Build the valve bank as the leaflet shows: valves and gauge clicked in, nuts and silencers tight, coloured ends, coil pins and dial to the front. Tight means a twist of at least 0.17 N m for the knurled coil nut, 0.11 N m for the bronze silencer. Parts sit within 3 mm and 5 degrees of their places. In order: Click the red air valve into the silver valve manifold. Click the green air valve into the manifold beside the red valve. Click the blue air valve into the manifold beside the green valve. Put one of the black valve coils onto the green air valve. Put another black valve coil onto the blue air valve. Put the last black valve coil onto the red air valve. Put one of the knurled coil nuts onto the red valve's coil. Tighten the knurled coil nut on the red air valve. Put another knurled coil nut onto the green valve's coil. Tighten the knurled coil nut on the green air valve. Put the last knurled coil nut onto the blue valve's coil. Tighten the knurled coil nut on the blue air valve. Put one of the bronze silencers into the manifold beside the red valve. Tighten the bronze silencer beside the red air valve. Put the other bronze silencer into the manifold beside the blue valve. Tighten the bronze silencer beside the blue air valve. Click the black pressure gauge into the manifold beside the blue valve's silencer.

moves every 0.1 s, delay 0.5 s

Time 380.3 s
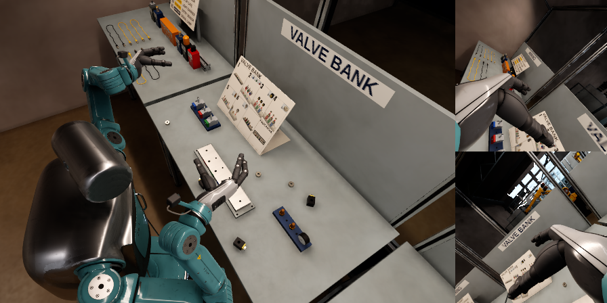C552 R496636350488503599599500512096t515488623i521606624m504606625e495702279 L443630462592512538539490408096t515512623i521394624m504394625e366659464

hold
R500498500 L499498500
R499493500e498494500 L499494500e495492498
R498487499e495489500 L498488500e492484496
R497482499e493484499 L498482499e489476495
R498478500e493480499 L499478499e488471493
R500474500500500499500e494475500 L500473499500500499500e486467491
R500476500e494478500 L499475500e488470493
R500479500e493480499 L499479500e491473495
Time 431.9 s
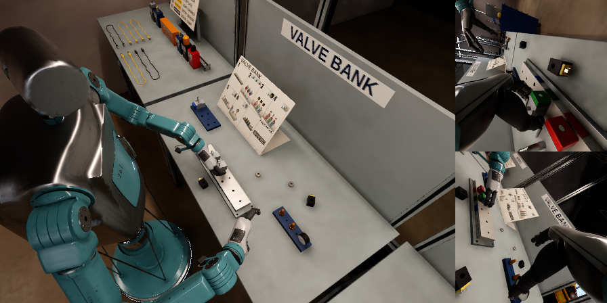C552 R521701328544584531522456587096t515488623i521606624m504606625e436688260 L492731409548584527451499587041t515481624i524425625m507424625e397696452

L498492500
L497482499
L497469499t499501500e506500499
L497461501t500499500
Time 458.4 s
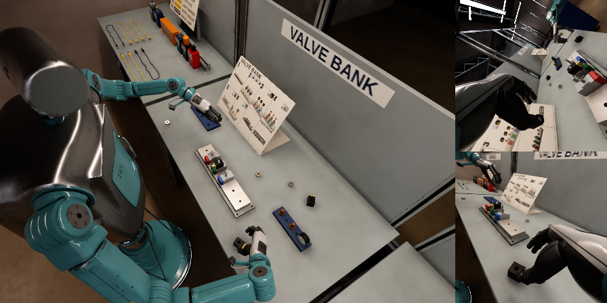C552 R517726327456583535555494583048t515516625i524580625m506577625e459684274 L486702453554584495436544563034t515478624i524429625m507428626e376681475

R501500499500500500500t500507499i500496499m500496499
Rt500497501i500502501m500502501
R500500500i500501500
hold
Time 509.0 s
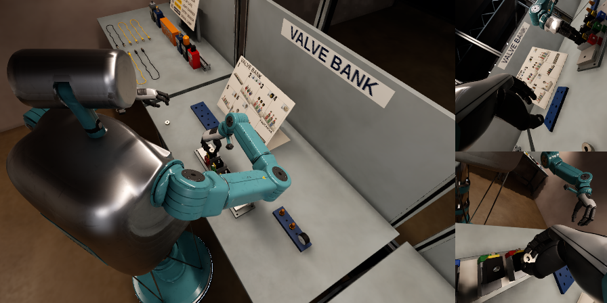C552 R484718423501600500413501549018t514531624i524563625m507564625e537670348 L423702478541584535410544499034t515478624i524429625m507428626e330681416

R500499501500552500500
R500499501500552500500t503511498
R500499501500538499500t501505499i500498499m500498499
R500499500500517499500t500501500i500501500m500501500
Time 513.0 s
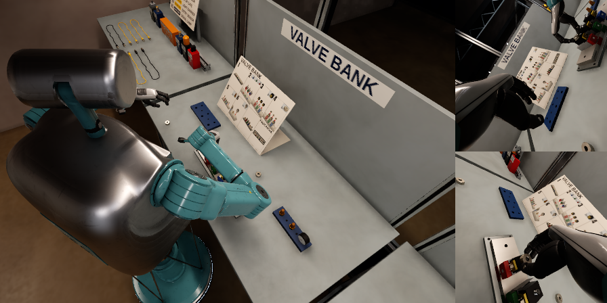C552 R484718423499600500545500589019t514530624i524563625m507563625e522687347 L423702479541584535410544499034t515478624i524429625m507428626e330681416

R500500500500449501500t500497500
R500499500500448501500t501504500i500496500m500496500
R501499500500448501500t501506500
R501500501500449501500m500495500
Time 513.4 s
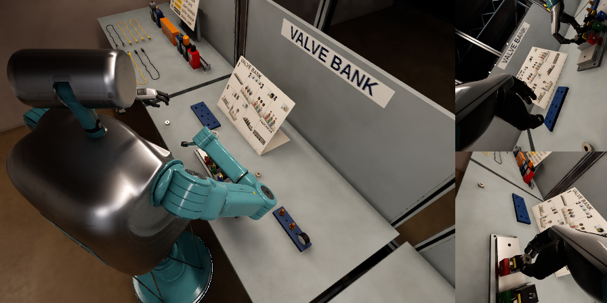C552 R484718423501600499503501600024t515527624i524566625m507565625e530682344 L423702479541584535410544499034t515478624i524429625m507428626e330681416

R500500501500449501500t500505500i500494500m500499500
R500499500500448500500t500503499i500498499m500499499
R500499500500448500500t500507498i499497499m500497499
R499500501499455500500t500510497i499495498m500495498
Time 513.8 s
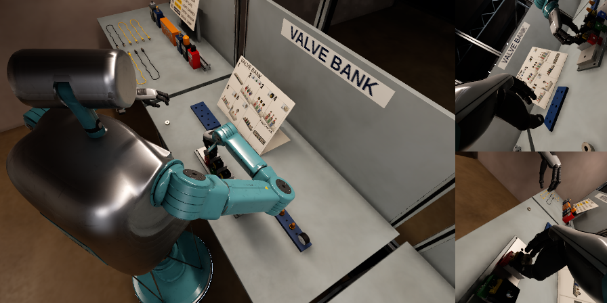C552 R484718423501600500434501575022t515528624i524565626m507565626e539670346 L423702479541584535410544499034t515478624i524429625m507428626e330681416

R499499501499491500500t500510497
R500499500500529500500t500511497i499494498m499495498
R500500499501548500500
R500500500501551500500
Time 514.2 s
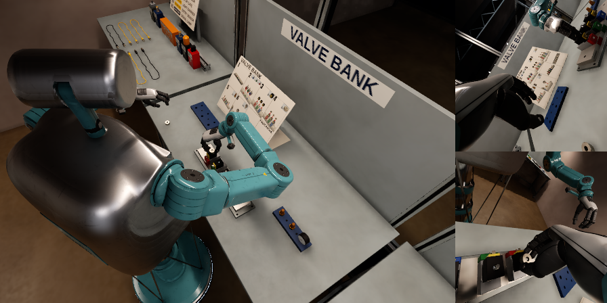C552 R484718423501600501400501509019t516530625i524564626m507564625e535665359 L423702479541584535410544499034t515478624i524429625m507428626e330681416

R500499500501550500500m500495498
R500499500501549500500
R500500500501550501500
R500499500501551501500
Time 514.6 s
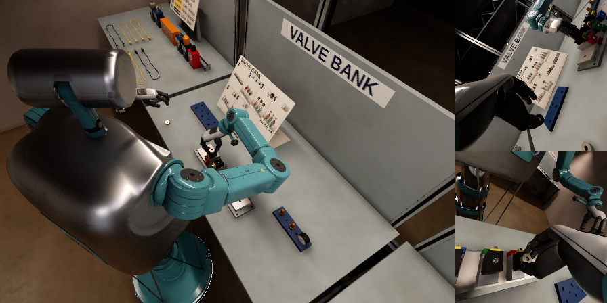C552 R484718423501600500402501521018t514530624i524563625m506563625e535666359 L423702479541584535410544499034t515478624i524429625m507428626e330681416

R500499501500551500500
R500499501500552500500
R500499501501552500500
R500499501501550500500t502508498i499496499m500496499e465524519
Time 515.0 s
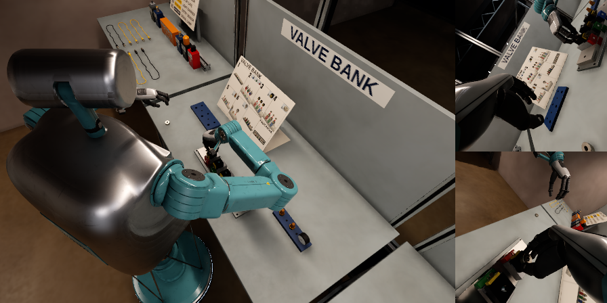C552 R484718423501600500449501586018t514530624i524563625m506563625e539671344 L423702479541584535410544499034t515478624i524429625m507428626e330681416

R500499500500532499500t501503500i500498500m500498500
R500499500500512499500t500499500i500501500m500501500
Rt500499500i500501500
R500500500t500499500i500502500m500502500
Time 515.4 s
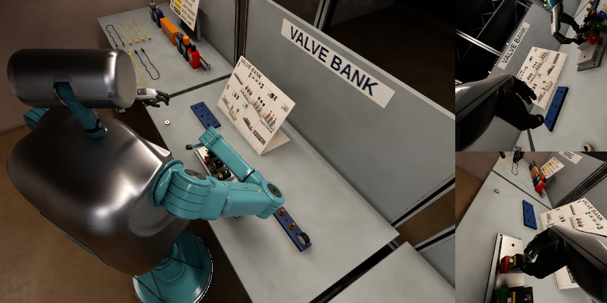C552 R484718423500600500522500598018t514530624i524563625m506563625e528683346 L423702479541584535410544499034t515478624i524429625m507428626e330681416

Rt500498500i500503500m500503500
Rt500496500i500504500m500504500
hold
R500500500499494500500t501498500m500503500
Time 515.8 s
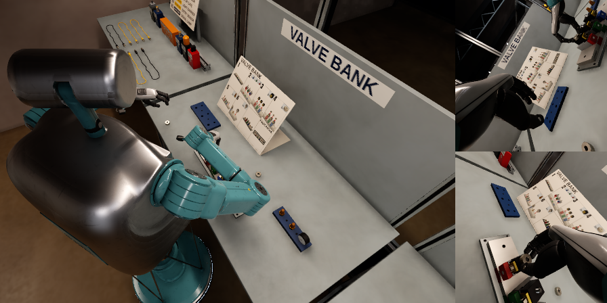C552 R484718423500600501549499587020t514529625i524563625m506564626e522686349 L423702479541584535410544499034t515478624i524429625m507428626e330681416

R500500500499475500500i500502500
R500500500500457500500
R501500499500450500500t501500500
R501500499500449500500e532468491
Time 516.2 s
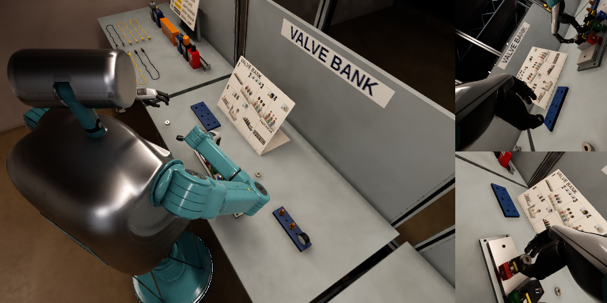C552 R484718423500600501549499587028t513525625i524567625m506567625e522686349 L423702479541584535410544499034t515478624i524429625m507428626e330681416

R500500500500449501500
R500500500500449501500t500505500i500496500m500496500
R501500501500450501500t500506500i500495500m500495500
R501499501499451501500i500495500m500495500
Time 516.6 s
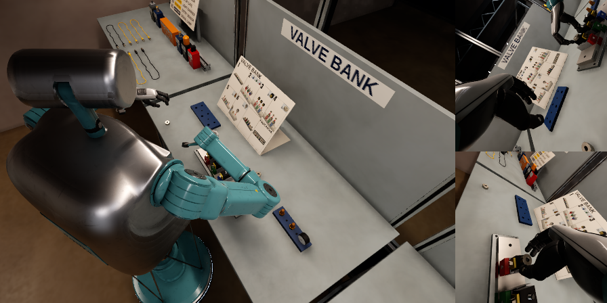C552 R484718423501600500508500600030t514525625i524569625m506569625e529682346 L423702479541584535410544499034t515478624i524429625m507428626e330681416

R500499501499450501500t500505500i500495500m500494500
R500499501500449501500t500499500i500495500m500494500
R499499500500449501500t500502500i500499500m500499500
R499500500499458500500t500506498i499498499m500499498
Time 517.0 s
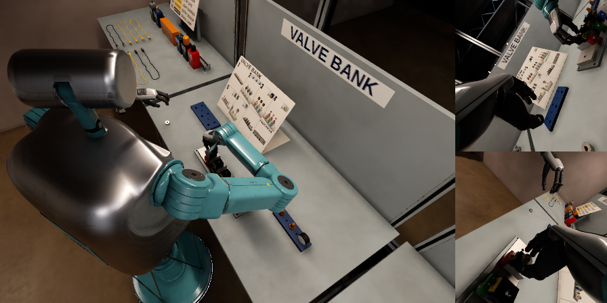C552 R484718423502600500431501572024t515528625i524566625m506566626e540667347 L423702479541584535410544499034t515478624i524429625m507428626e330681416

R500500500499495500500t500512497i499497499m500498498
R500500500500531500500t500513496i499496498m500496498
R500500499500548500500
R500499499500551500500i499494498m500495498
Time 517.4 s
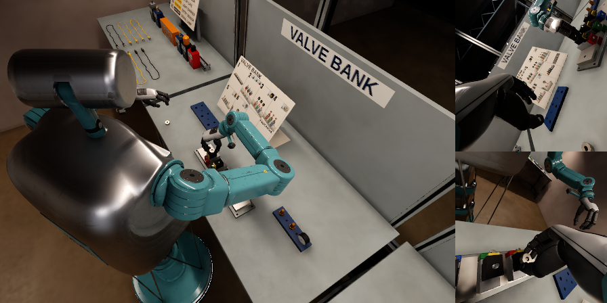C552 R484718423501600501401501516020t516528625i524563626m506562626e538664356 L423702479541584535410544499034t515478624i524429625m507428626e330681416

R499499500501550500500e508510469
R499500500501550501500e499519473
R500499500501550501500
R500499500501551500500
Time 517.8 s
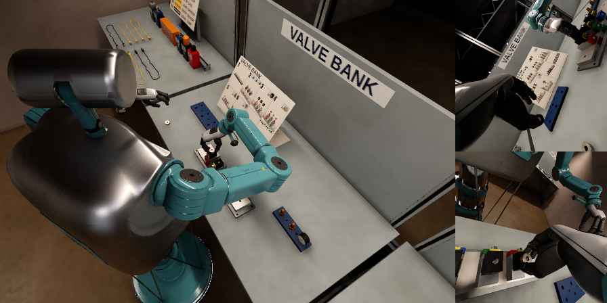C552 R484718423501600500403501522018t514531624i524563625m506563625e536664359 L423702479541584535410544499034t515478624i524429625m507428626e330681416

R499499501501551500500
R500499501501552500500t503511497i499495499
R500499501500552500500
R500499501500548499500t503508498i499496499m500496499
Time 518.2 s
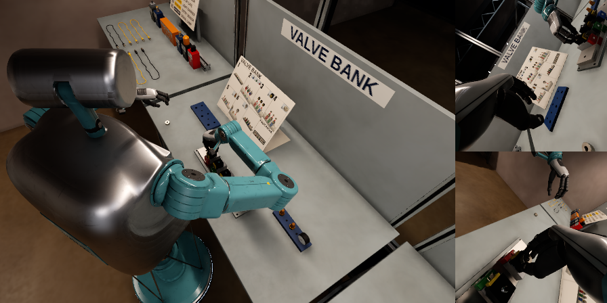C552 R484718423500600499443501582017t514531624i524563625m507563625e540668346 L423702479541584535410544499034t515478624i524429625m507428626e330681416

R500499501500530499500t500503500i500499500m500499500
R500499500500508499500t499500500i500501500m500501500
R500499500500481499500t499499500i500502500m500502500
R500500500500461499500t500499500i500502500m500502500
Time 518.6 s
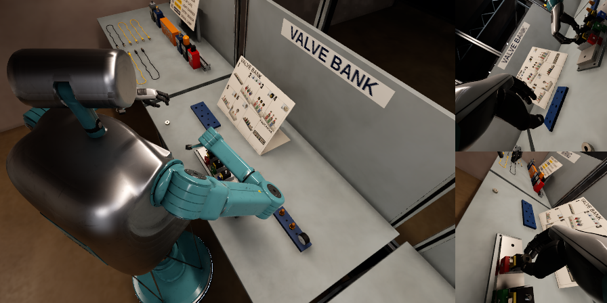C552 R484718423499600500524500597018t514531624i524563625m507563625e527683346 L423702478541584535410544499034t515478624i524429625m507428626e330681416

R501500500499451499500t500498500i500503500m500503500
R501500500499448500500t500497500i500504500m500504500e534468491
R500500500499448501500
R500500500500449501500t501505500i500496500m500496500
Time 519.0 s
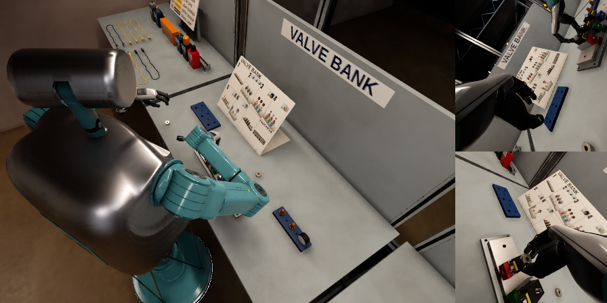C552 R484718423500600500538500593021t514529625i524564625m507564625e523686347 L423702479541584535410544499034t515478624i524429625m507428626e330681416

R501500500500450501500t502507500
R501500500500450501500
R501500501500450501500t501501500i500494500m500499500
R500500501499449500500t499505498i499497499m500498499
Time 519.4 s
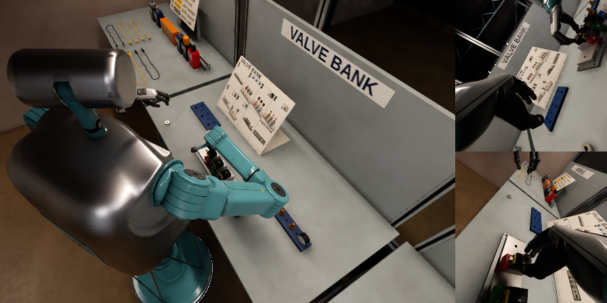C552 R484718423501600500466501594027t514526625i524568625m507568625e537673344 L423702479541584535410544499034t515478624i524429625m507428626e330681416

R500500500499448500500t499509497i499496498m500496498
R499499500499452500500t499513496i499495498m499494498
R499499500500486501500
R499499500500525500500
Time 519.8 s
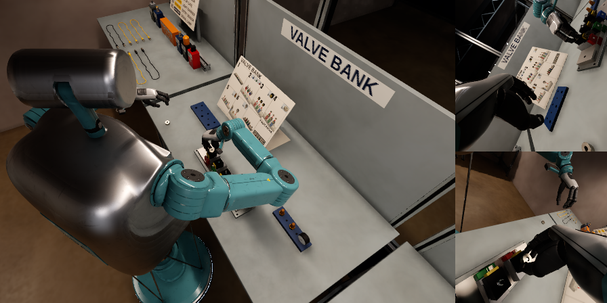C552 R484718423501600500412500547020t516529625i524564626m507565626e539665351 L423702479541584535410544499034t515478624i524429625m507428626e330681416

R500499499500546500500m500496498
R500500500500551500500
R500500500500551501500
R500499500501549501500e502516473
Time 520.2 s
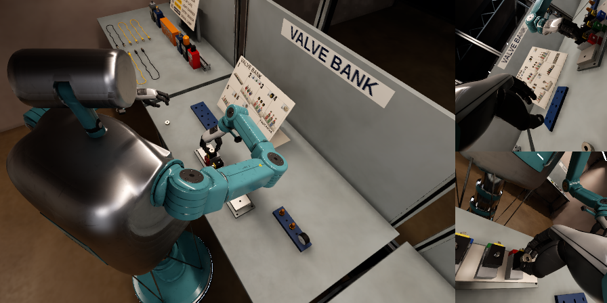C552 R484718423500600500400500495018t516531624i524563625m506563625e533664362 L423702479541584535410544499034t515478624i524429625m507428626e330681416

R500499500501549501500
R500500500500551500500
R500499501500552500500
R500499501501552500500
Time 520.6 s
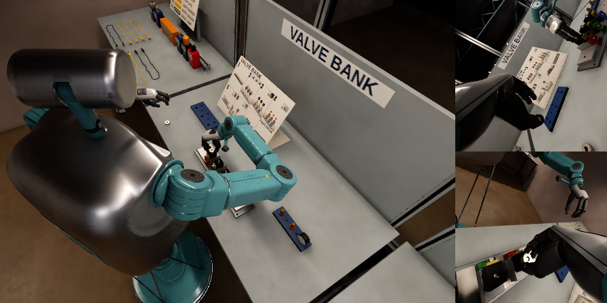C552 R484718423501600500421501561017t514531624i525563625m506564625e540666349 L423702479541584535410544499034t515478624i524429625m507428626e330681416

R501499501501552500500t502510497i498495498m500494498
R501499501500551499500
R501499501500535499500
R500499500500515499500
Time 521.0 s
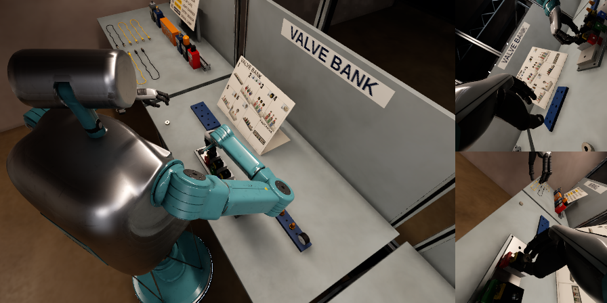C552 R484718423500600500473501596018t514531624i525563625m506564625e537673343 L423702479541584535410544499034t515478624i524429625m507428626e330681416

R501499500
hold
Rt502510498i500496499m500496499
R500499500499497500500t501504499i500498499m500498499
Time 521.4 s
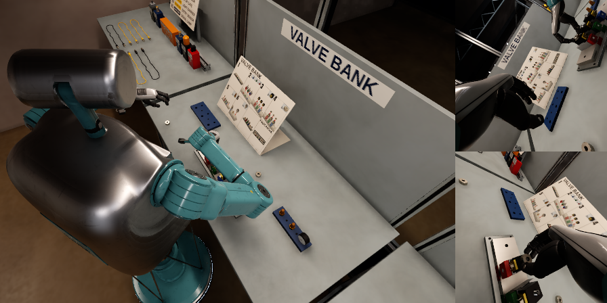C552 R484718423500600501544500590018t514531624i524563625m506564625e524686347 L423702479541584535410544499034t515478624i524429625m507428626e330681416

R500499500500495500500t499500500i500501500m500501500
R500499500500492500500t500499500m500501500
R500499500500489500500t499499500i500502500m500502500
R500500500500482500500t500498500i500503500m500503500
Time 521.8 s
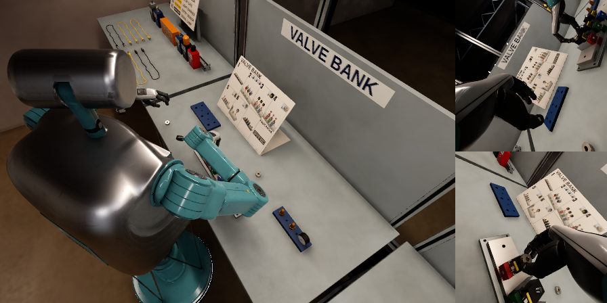C552 R484718423500600501550499587018t514530624i523563625m506563625e520688349 L423702479541584535410544499034t515478624i524429625m507428626e330681416

R500501500500473500500t500496500i500505500m500505500
R501501500499463500500t500496499i500503500m500504500
R500501500499455500500m500502500
R500500500500451500500t500499500i500501500
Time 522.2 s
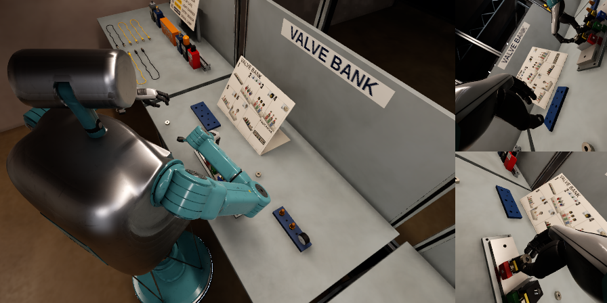C552 R484718423500600500539499592021t514528625i524564625m507565625e523686348 L423702479541584535410544499034t515478624i524429625m507428626e330681416

R500500499500449501500t501502500i500499500m500498500
R501500500499449501500t501504501i500496501m500495500
R501500501499450501500t501505500i500496500m500495500
R500499501500450501500t500504500i500495500m500495500
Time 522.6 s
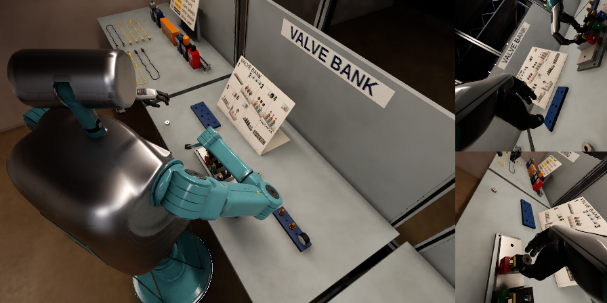C552 R484718423501600500489500599029t514525624i524568625m507569625e533679343 L423702479541584535410544499034t515478624i524429625m507428626e330681416

R499499500500450501500t500505500i500494500m500495500
R499500500499449501500t500499500m500495500
R499500500499451500500t500501500i500499500m500499500
R500500500499482500500t500505499i499498499m500498499
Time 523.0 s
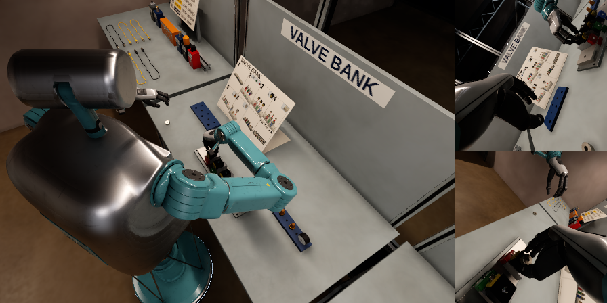C552 R484718423501600500431501572025t515527624i524566626m507566625e539670345 L423702479541584535410544499034t515478624i524429625m507428626e330681416

R500501500500522500500t500511497i499497498m500498498
R501501499500545500500t500513496i499496498m500496498
R501500499500550500500t501511497
R500500500500550500500t502511498i499494499m499494498
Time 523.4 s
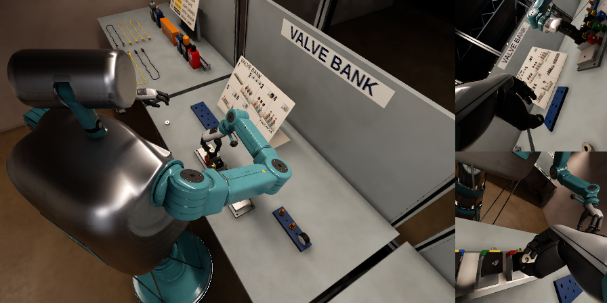C552 R484718423500600501400500498020t516527625i524562626m507562626e534664362 L423702479541584535410544499034t515478624i524429625m507428626e330681416

R499500500501549500500t502510498m499493498
R499500499501549501500
R499500500501550501500
R500500500500551500500
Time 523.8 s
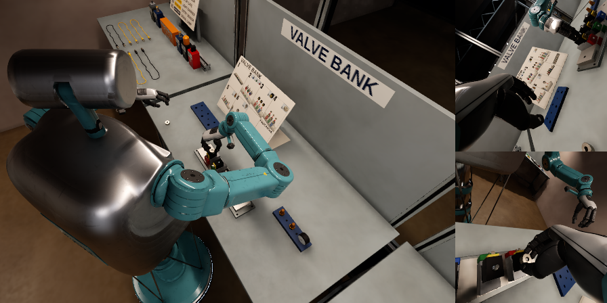C552 R484718423501600500407501538018t514530624i524563625m507563625e537666355 L423702478541584535410544499034t515478624i524429625m507428626e330681416

R499500500500551500500
R500500500500551500500
R500500500500550500500
R499500500500536499500e472516517
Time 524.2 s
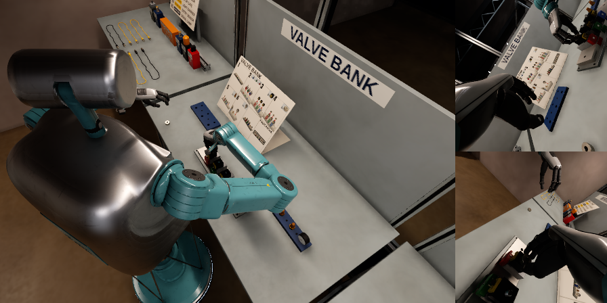C552 R484718423501600500456500590017t514530624i524562626m506562626e539670345 L423702479541584535410544499034t515478624i524429625m507428626e330681416

R499500500500516499500
R500500500500504499500
hold
Rt502510497m500495498
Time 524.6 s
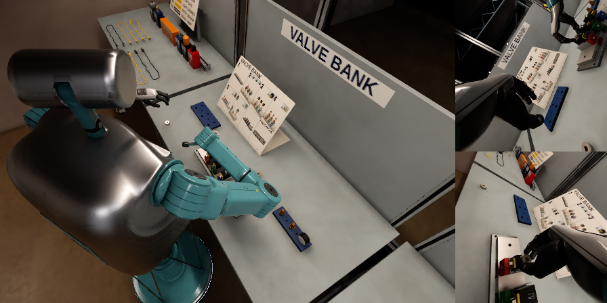C552 R484718423500600500528500596017t515530625i524562626m506562626e529682346 L423702479541584535410544499034t515478624i524429625m507428626e330681416

R500500500500498500500t501505499i500498499m500498499
R500499500500495500500t500499500i500501500m500501500
R500499500499492500500t500499500
R500500500499489500500t500498500i500502500m500502500
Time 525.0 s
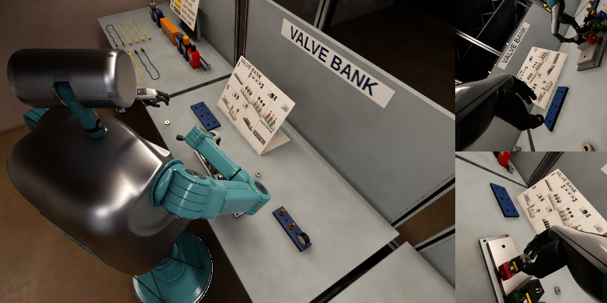C552 R484718423500600501550499587017t515530625i524562626m506562626e522686350 L423702479541584535410544499034t515478624i524429625m507428626e330681416

R500500500500482500500t500498500i500502500m500502500
R500500500500473500500t500496500i500504500m500504500
R500500500500462500500t500495500i500506500m500506500
R500501500500453500500t500497500i500504500
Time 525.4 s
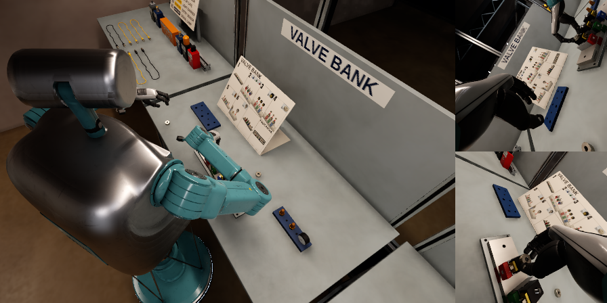C552 R484718423500600500544500590020t515528625i524563626m506563626e523685349 L423702479541584535410544499034t515478624i524429625m507428626e330681416

R501500500500449501500t500499500
R501499500499449501500t500503500i500497500m500498500
R500499500499450501500t500507499i500493499m500494499e516468514
R500500500500451501500
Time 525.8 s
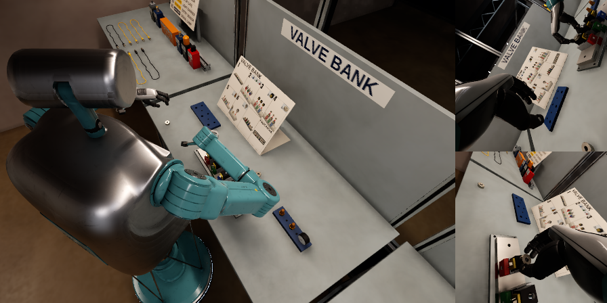C552 R484718423501600500514500599026t515526625i524566626m506566626e528682346 L423702479541584535410544499034t515478624i524429625m507428626e330681416

R501500501500451501500t500506500i500493500m500494500
R500500501499449501500t500499500m500495500
R500499500500467501500i499500500m501495500
R500500500500507500500t500503499i499498499m500500499
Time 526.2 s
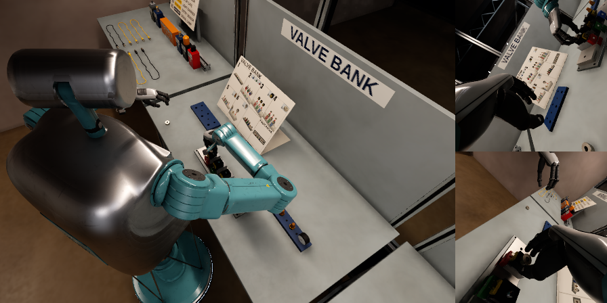C552 R484718423501600500444501583029t515525625i524568626m506569626e539670345 L423702479541584535410544499034t515478624i524429625m507428626e330681416

R500500499500539499500t500509498i499497498m500500499
R500500499500550500500t501512497i499495498m500499498e504517470
R499500500500551501500i499494498m500496498e492533471
R499500500500552501500m500495498
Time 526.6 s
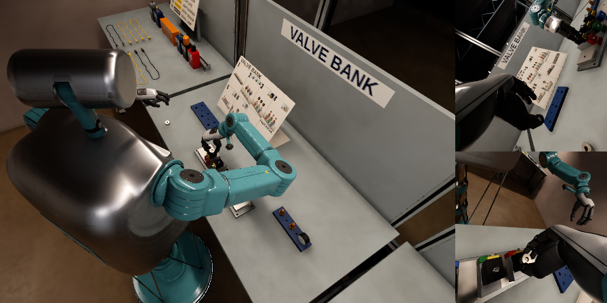C552 R484718423500600501403500524020t515527625i524562626m506562626e538663356 L423702479541584535410544499034t515478624i524429625m507428626e330681416

R499500500501553500500
R500499501501554500500t503509498
R500499501501554500500
R500500501501554499500
